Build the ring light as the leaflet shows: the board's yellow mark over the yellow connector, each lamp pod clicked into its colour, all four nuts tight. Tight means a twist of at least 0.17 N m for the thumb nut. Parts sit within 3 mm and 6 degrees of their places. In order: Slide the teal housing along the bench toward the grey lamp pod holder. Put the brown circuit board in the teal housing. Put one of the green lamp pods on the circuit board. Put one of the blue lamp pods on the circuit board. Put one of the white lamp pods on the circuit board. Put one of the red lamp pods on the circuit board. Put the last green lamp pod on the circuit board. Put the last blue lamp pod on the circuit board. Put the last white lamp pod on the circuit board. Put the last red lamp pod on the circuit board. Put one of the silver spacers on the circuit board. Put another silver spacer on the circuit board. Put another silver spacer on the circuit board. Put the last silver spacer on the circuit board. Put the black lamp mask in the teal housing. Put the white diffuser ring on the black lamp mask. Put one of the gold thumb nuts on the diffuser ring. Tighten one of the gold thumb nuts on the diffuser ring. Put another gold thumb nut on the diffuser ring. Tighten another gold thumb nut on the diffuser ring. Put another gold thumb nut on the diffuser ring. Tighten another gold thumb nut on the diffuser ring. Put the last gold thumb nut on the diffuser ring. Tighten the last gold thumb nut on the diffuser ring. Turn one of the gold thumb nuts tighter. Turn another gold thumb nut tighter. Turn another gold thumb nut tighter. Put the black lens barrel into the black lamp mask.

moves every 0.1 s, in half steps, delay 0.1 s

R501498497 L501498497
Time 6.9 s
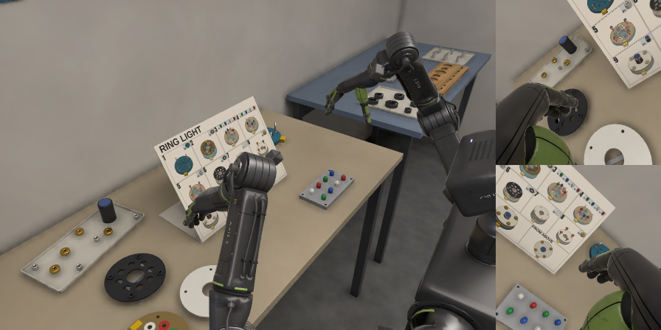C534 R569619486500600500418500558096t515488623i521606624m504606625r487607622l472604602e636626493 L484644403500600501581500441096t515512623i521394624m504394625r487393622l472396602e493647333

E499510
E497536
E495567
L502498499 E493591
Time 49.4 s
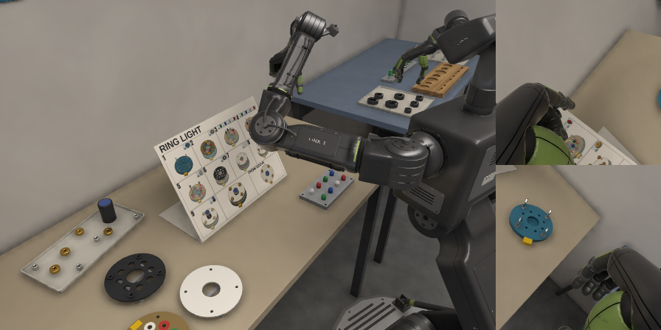C534 R641626568502600499411502546047t515516624i521578625m504578625r488578621l472580609e726616546 L531612527500600500553500415072t515512623i515395624m506456575r490460568l478462564e514615458

Rt500499500i499502500m500499500 Lm500500499r500500498l500499497
Rt500493501i498509501m500491497r500495498l501499500
Rt500483501i497518501m501474480r500478488l503484497
Rt500477499i495520499m502468460r501466468l506464482
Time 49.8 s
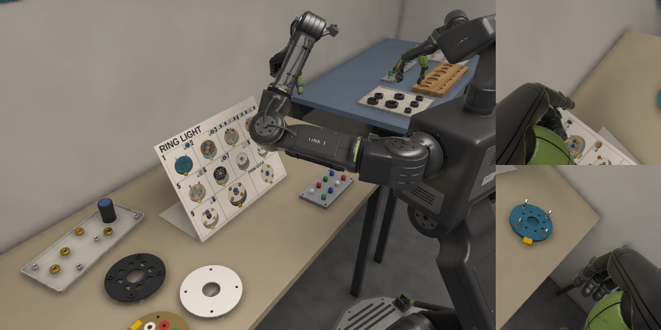C534 R641626568502600499411502546051t515512625i520584626m504571623r488574620l473579609e726616546 L531612527500600500553500415072t515512623i515394624m506456574r490460566l478461560e514615458

Rt500479498i496518497m502479461r502471455l506461461 Ll501500500
Rm501493472r502485463l503478457
Rr501496481l501495471
Rm500499494r501500494l499502490
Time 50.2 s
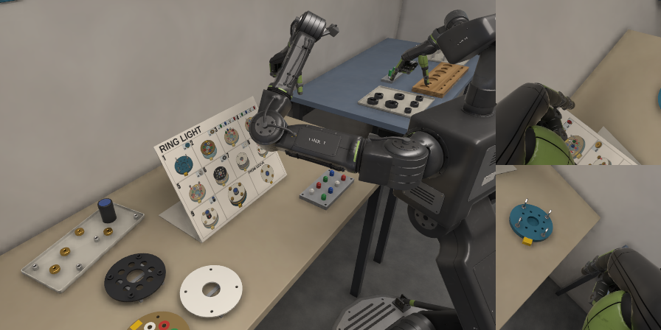C534 R641626568502600499411502546071t515488623i515605624m506544578r490540573l479538567e726616546 L532612527500600500553500415072t515512623i515394624m506456574r490460566l479461560e514615458

Rr500501495l500501496
hold
Rl501500498
hold
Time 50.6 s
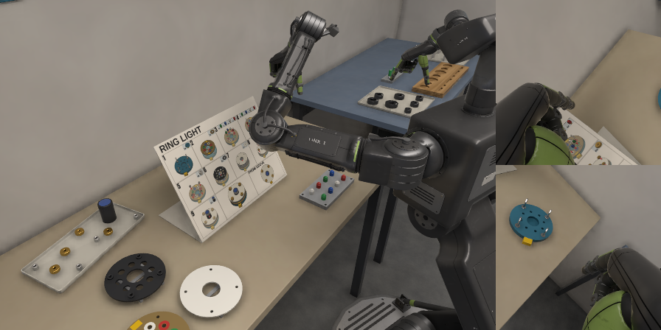C534 R641626568502600499411502546071t515488623i515605624m506543575r490540567l479539560e726616546 L532612527500600500553500415072t515512623i515394624m506456574r490460566l479461560e514615458

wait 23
R492502497t500506501i499494501 L503502502500504500500t500497501i500503501
R482506498500498500500t500516501i499483501 L507508507500508500500t500488501i500511501e497498493
R466512502500496500500t500515501i500484501 L512520515500514500500i500511501e495498490
R451516506502494501500t500512500i500487500 L519528522500520500500t500488500i500513500e495500490
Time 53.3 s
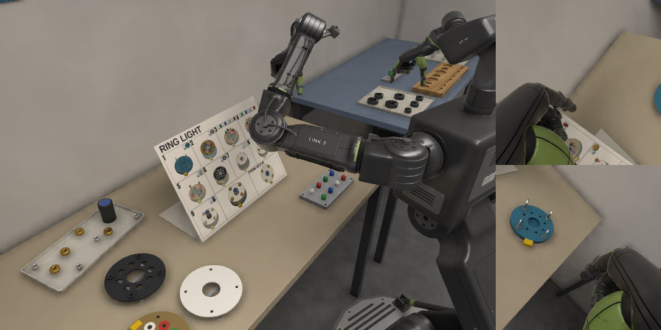C534 R639627568502600499411502545054t515499624i515593625m506543575r490540567l479539559e725617547 L533613528500600500549500413060t515505625i515403625m506456574r490460566l479461560e514615458

R436522506502492501500t500513500i500487500 L523540531501526498500t500489500i500513500e497506493
R426528504502492501500t500514500i500487500 L526550538501530498500t500487500i500513500
R420528506502492501500t500513500i500488500 L526552541503534499500t500487500i500513500
R419528507502490501500t500510500i500488500 L526552541502534501500t500489500i500512500
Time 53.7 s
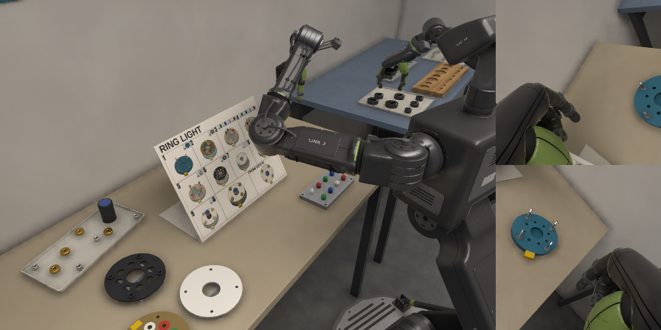C534 R624633570501600499408501540030t515515624i515577625m506543575r490540566l479539559e714619553 L538623536501600500530500405038t515490624i515419625m506456574r490460566l479461560e513617457

R422532507502490501500t500509500i500490500 L524558540500528500500t500490500i500512500
R422534507502490504500t500508500i500495500 L523562538501522498500t500491500i500510500
R422538509502490504500t500501500i500497500 L517570537501518498500t500491500i500504500
R424542511502492501500t501509498i502488497m500500498r500500498l500500499 L514576538502516501500t500499499i500503499
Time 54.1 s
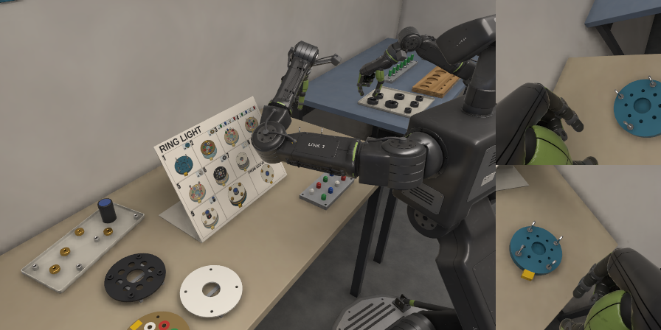C534 R606640572500600500405500532015t515525624i515567625m506543574r490540566l479539559e700622559 L543637545501600500510500401018t515478624i516432625m506456574r490460566l479461560e515625461

R429548511502490501500t500503499i500496499m500501500r500500499l500499500 L509578537502516501500t501486496i502516495m500500498r500500498l500500498
R433550512502488501500t501512497i501490497m500500498r500500498l500500499e446518506 L509576537503516499500t500497499i500503499m499500500r500499500l500500499
R436554511502490501500t500499500i499503501m500500501r500500501l500500501 L511576538501516498500t501486497i501511497m500500498r500500498l500500498
R439554510502490501500t501505499i501496499m500500498r500500499l500501499 L512574536500516500500t499504502i498492503m500500501r500500501l500500501
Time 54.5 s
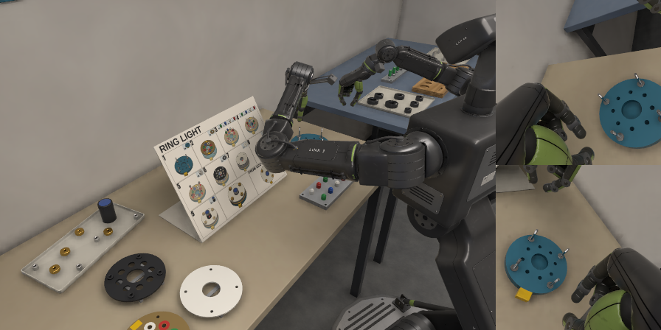C534 R590651575500600500403500524003t516533623i516558623m506543573r490540565l479539559e687626561 L546654554501600500498500400005t516469622i516441623m506456573r490460565l479461559e518634463

R440556511500488500500t499494502i499508502m500500501r500500501l500500501 L513566532502514501500t500497500i500502500m501500500r500501500l501500500
R441552514501490503500 L510554528502512501500t499507502i499492502m500500502r500500501l500500501
R448548514501492503500 L507536519502508501500r500500501
R459540512502492501500 L506520509
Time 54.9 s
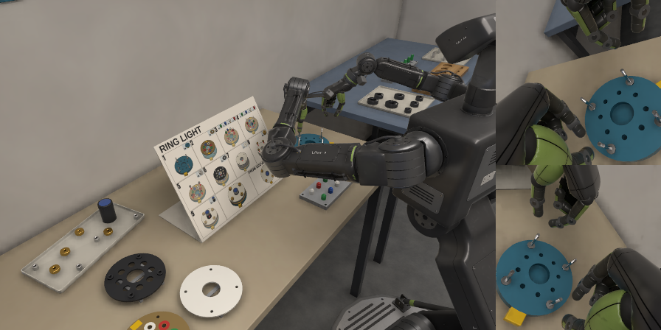C534 R577664579500600500401500517010t515529624i515564625m506543574r490540566l478539560e675632561 L548668561501600500487500401007t515469623i516438624m506457574r490460565l479461559e523640467

R472526506 L503508502500502500500
R483514504502498501500
R494506501 L502496497
hold
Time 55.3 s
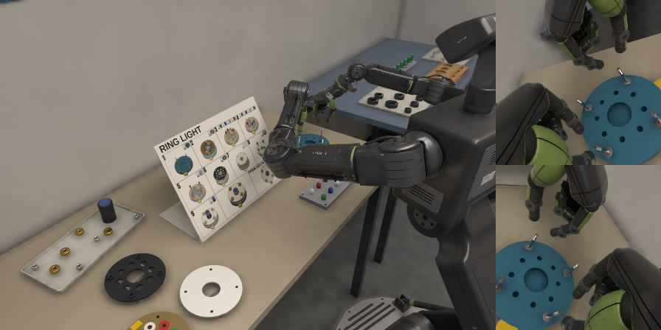C534 R571670581500600500401500513012t515528624i515565625m506543574r490540566l478539560e668634560 L549670562501600500486500401012t515472624i516435625m506456575r490460566l478461559e524642468

hold
R501496498
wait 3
L502496497
hold
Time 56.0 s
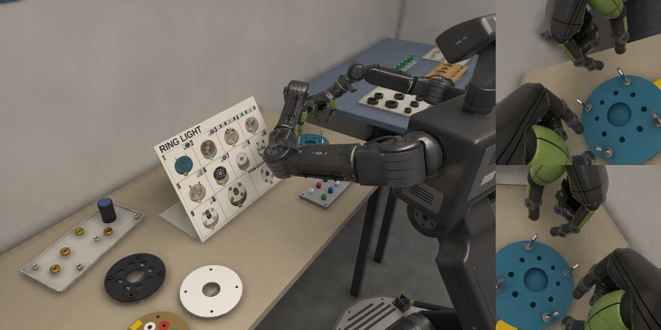C534 R571670581500600501401500513012t515528624i515565625m506543574r490540566l478539560e668635560 L549670562501600500486500401012t515472624i516435625m506456575r490460566l478461559e524642468

hold
hold
R501506498 L501504498
R501514498500498500500 L501512498
R501526498 L501524498
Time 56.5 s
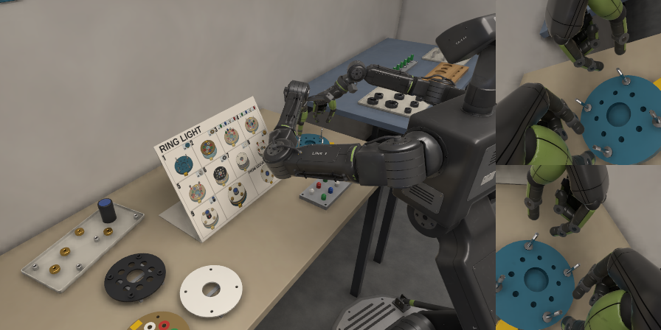C534 R571671581500600501401500513012t515528624i515565625m506543574r490540566l478539560e668635559 L549671562501600500486500401012t515472624i516435625m506456575r490460566l478461559e524642468

R502532497 L499532497503500499500
R502532497 L499530497
R502526497500500500500 L501522498
R502522497 L501520498
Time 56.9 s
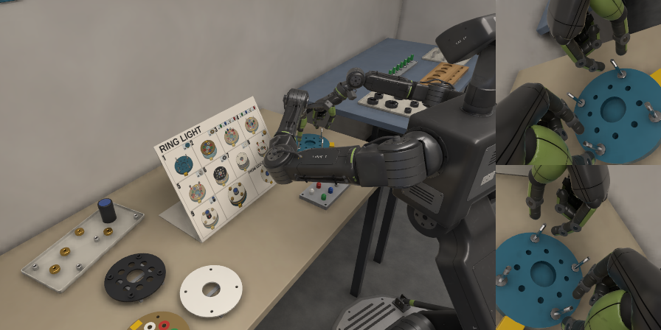C534 R571678581500600501401500512012t515528624i515565625m506543574r490540566l478539560e668638559 L549677562501600501486501401012t515472624i516435625m506456575r490460566l478461559e524645466

R501518498 L501518498
R499514497 L499514497
R499512497 L499512497
R501506498
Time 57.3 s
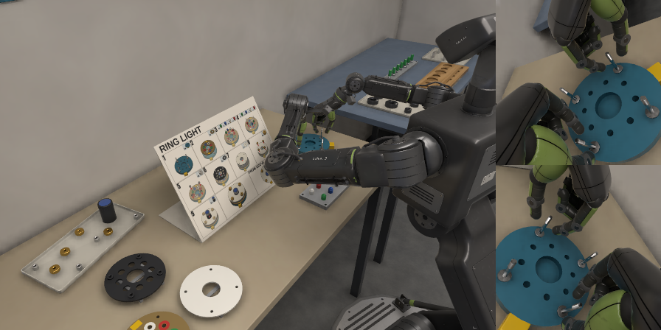C534 R571682580500600500401500512012t515528624i515565625m506543574r490540566l478539560e668641558 L549681562501600501486501401012t515472624i516435625m506456575r490460566l478461559e524647465

R501500498
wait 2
Rt500506500i500496500 Lt500495500i500503500
hold
Ri500496500
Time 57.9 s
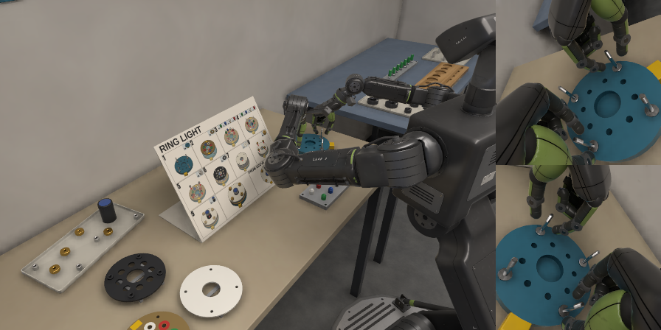C534 R571683581500600500401500512010t515529624i515565625m506543574r490540566l478539560e668641558 L548682562501600501486501401011t515471624i516435625m506456575r490460566l478461559e525648465

Rt500505500i500496500 Lt500496500i500503500
Rt500504500i500496500 Li500503500
Rt500504500i500495500 Lt500497500i500503500
Rt500505500i500495500 Lt500496500i500503500
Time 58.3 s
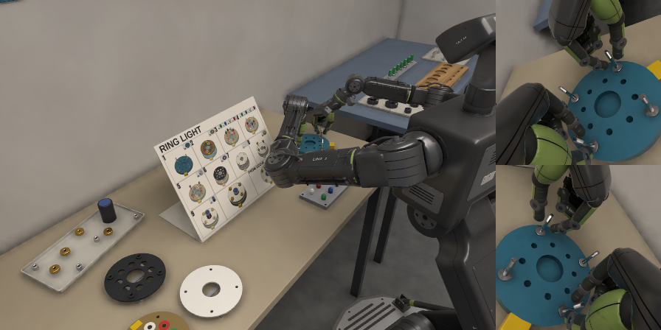C534 R571683580500600500401500512001t515536624i516559625m506543574r490540566l478539560e668641558 L548682562501600501486501401003t515466624i516439625m506456575r490460566l478461559e524648465

Rt500501500i500495500 Li500503500
Rt500499500i501495500 Lt500496500i500504500
Rt501509497i501493497 Lt500499500i500504500
Rt503525490i504478490m500500498r500500498l501500498 Lt500501500i500504500
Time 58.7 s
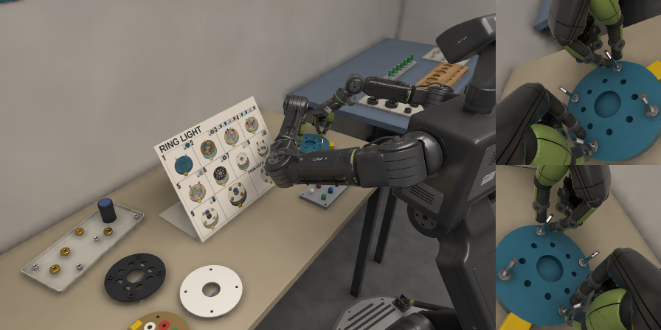C534 R571683580500600500401500512000t515536625i516555626m506543574r490540566l478539560e668641558 L548682562501600501486501401000t515462624i516443625m506456575r490460566l478461559e524648465

Rt505536482i507469481m500500497r500500497 Lt501493498i501506498m500500499
Rt505537480i507468480m500500497l501501497 Lt502480492i503517492m500500497r500500497l501500498
Rt505537479i507466478m500500497r500500497 Lt503475490i504521490
Rt508534480i507471480m500500497r500500497l501500498 Li504522489m500500497r500500497l501500497
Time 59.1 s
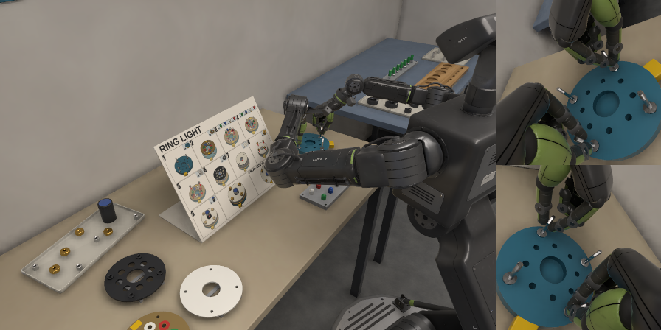C534 R571683580500600500401500512000t513544622i518547623m506543571r490540564l479539557e668641558 L549682562501600501486501401000t516461624i516445625m506456573r490460566l479461559e525648465

Rt511529482i506475482m500500497r500500497l500500498 Lt502476489i505524488m500500497r500500497
Rt510523486i503486490m500500497r500500497l500500498 Lt501484493i502517492m500500497r500500497l501500498
Rt510523486m500500497r500500497l500500498 Li502512495m500500497r500500497l500500498
Rt506485506i497516509m500499506r500500506l500499505 Lt503483492i503515492m500500497r500500497l500500498
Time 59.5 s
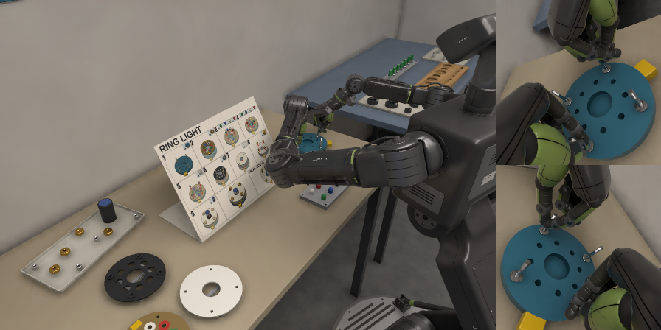C534 R571683580500600500401500513000t510553618i520535616m506544568r490540560l479540555e668641558 L549682562501600501486501401000t514456623i517450623m506456570r490460562l479461556e525648465

Rt506490505i497514508 L498498499t500505502i499498502m500500506r500500505l500500505
Rt507506498i500499499m500500503r500501504l500500503 Lt500506502
Rt510522489i504483488m500500497r500501498l500501498
Rt511528483i505478482m500500497r500500497l501500497 Lt502491498i501505498m500500501r500499501l500500501
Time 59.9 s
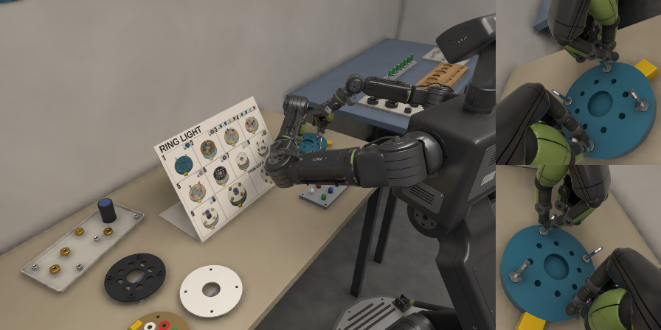C534 R571683581500600500401500512000t508550619i519540621m506543573r490540565l479539559e668641558 L549682562501600501486501401000t514460624i517449625m506457573r490461564l479461559e525648465

Rt511526484i505481485m500500497r500500497l501501497 Lt503475489i504520489m500500497r500499498l500500498
Ri503485488m500500497r500500497l501501498 L501498498t505463479i507532479r500500497
Rt510523486i503487491m500500497l500500498 Lt506463478i507534477m500500497r500500497l501500497
Ri503487490m500500497r500500497l500500498 Li507533477m500500497r500500497
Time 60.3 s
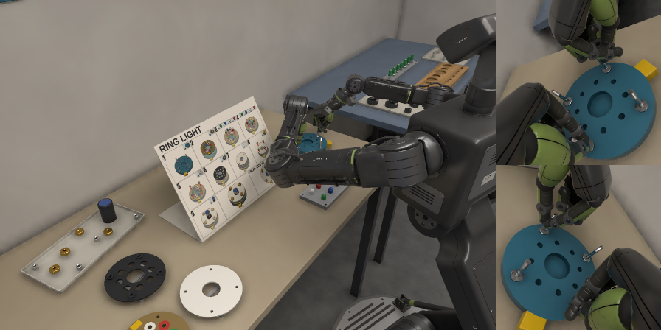C534 R571683580500600500401500513000t509554618i520534616m506545570r490541561l479540555e668641558 L549682562501600501486501401000t513457623i517451624m506456572r490460564l479461558e525648465

Ri503486490m500500497l500500498 Li506529479m500500497r500500497l501499498
Rm500500497r499501497l500501498 Lt510476485i503514489m500500497r500500497l500500498
Rt510519488i503487490m500500498 Lt510478487i503512491m500500498l500500498
Rt508505497i500501499m500499500r500500502l500500501 Lt508492496i500499500m500501500r500500501l501500500
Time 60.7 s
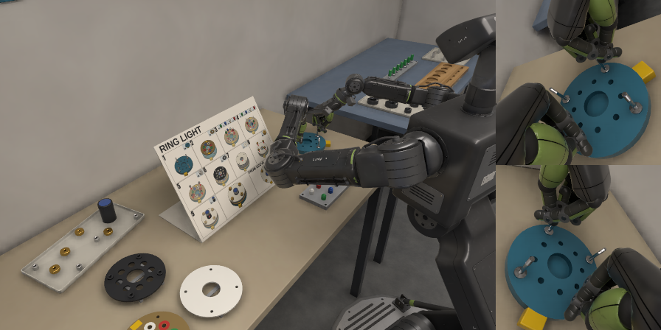C534 R571683580500600500401500512000t509556617i520534616m506546569r490541558l479540553e668641558 L549682562501600501486501401000t510446618i520467616m506455569r491460560l479460555e525648465

Rt506483506i497522508m500498503r500500504l501498503 Lt506515504i497478507m500500502l500501502
Rt503470507i495532509m500497506r500499508l500499506 Lt504527506i496471508r499499505l500502503
Ri495531509l500500504 L499498497t504527506i495470508m500500502
Rt504476506i496526507l500500503 Lm500501504r500499503l500500502
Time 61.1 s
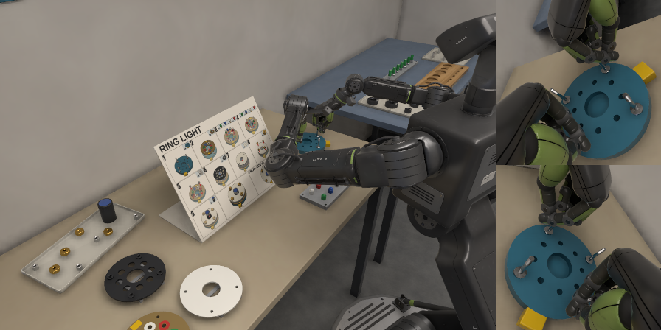C534 R571683581500600500401500512000t508549618i519542618m506544571r490540562l479539556e668641558 L549682562501600501486501401000t509450618i519459617m506455571r490460562l479461557e525648465

Rt504490502l500500502 Lt504511502i498488502r500500502
Rt503497501 Lm500500501
Lt501501500m500501500l500499501
hold
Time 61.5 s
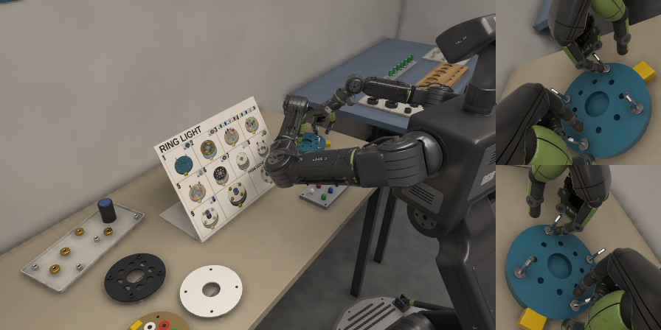C534 R571683580500600500401500512015t514525624i515568625m506544574r490540566l479539559e668641558 L549682562501600501486501401016t514475624i515432625m506456574r490459565l479462559e524648465

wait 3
Lm500499500
R500498500 L500498500
R498498503 L496498502
R493498507500498500500 L494498506500498500500
R491498511 L490498508
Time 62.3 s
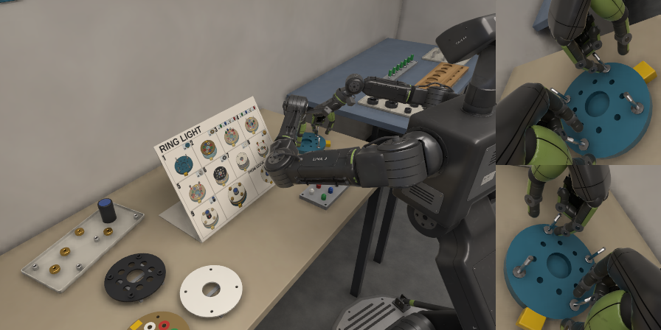C534 R571683581500600500401500512016t515525625i515568626m506544574r490540566l478539559e668641558 L548682562501600501486501401016t515475624i515431625m506456574r490459566l478461559e525648466

R488498511500498500500 L489498510500498500500
R488498511 L490500508499498502500
R491498506 L494500506499498502500
R498498503 L496498502
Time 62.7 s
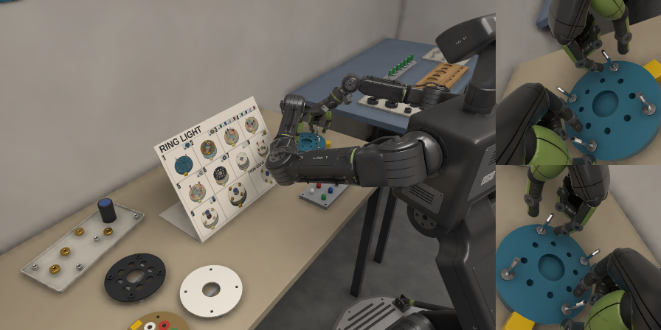C534 R568683584500600500401500511016t515525625i515568626m506544574r490540566l478539559e664640557 L546682565501600500488501401017t515475624i515431625m506456574r490459566l478461559e526647467

hold
R501496498
hold
Rt500507500i500495500 L502498497t500495500i500504500
L503498495
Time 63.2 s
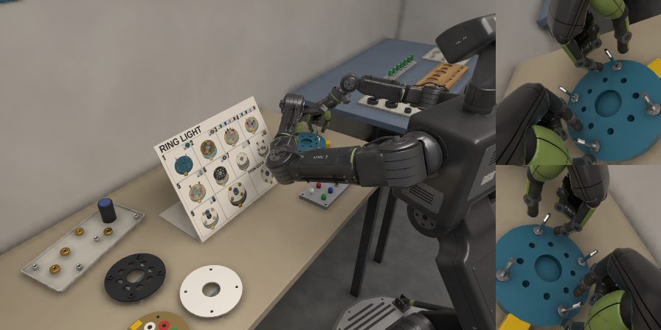C534 R568683585500600500401500511016t515525625i515568626m506544574r490540566l478539559e663640557 L545682565500600500488500401017t515475624i515431625m506456574r490459566l478461559e526647468

R503498499t500506500i500494500 L506498494t500495500i500505500
Rt500505500i500494500 Lt500496500i500505500
Rt500505500i501494500 Lt500496500i500505500
Rt500505500i501494500 Lt500496500i500505500
